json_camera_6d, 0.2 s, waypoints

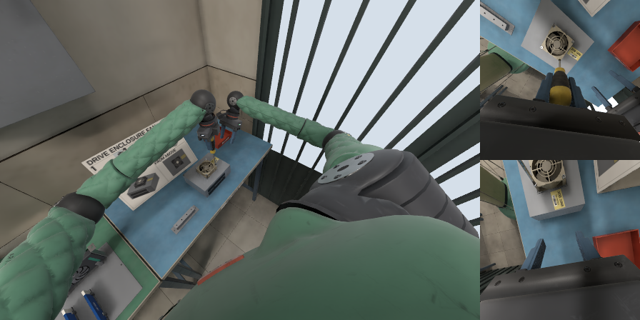R -73 -117 886, -25 84 48, -81 -45 37, 60. L -130 -69 724, -1 63 78, 23 -76 62, 29. Base. Head -38 50. Camera 772, 0 -64 -77
{"right": {"position": [-0.073, -0.117, 0.886], "rotation": [-0.525, 0.299, -0.797, -0.814, -0.451, 0.367], "gripper": 0.060}, "left": {"position": [-0.130, -0.069, 0.724], "rotation": [-0.974, -0.179, 0.138, 0.226, -0.755, 0.615], "gripper": 0.029}, "base": [0.000, 0.000, 0.000], "head": [-0.664, 0.872]}

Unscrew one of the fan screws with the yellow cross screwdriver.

{"right": {"position": [-0.073, -0.117, 0.886], "rotation": [-0.525, 0.299, -0.797, -0.814, -0.451, 0.367], "gripper": 0.060}, "left": {"position": [-0.129, -0.067, 0.726], "rotation": [-0.976, -0.168, 0.142, 0.220, -0.756, 0.617], "gripper": 0.000}, "base": [0.000, 0.000, 0.000], "head": [-0.656, 0.872]}
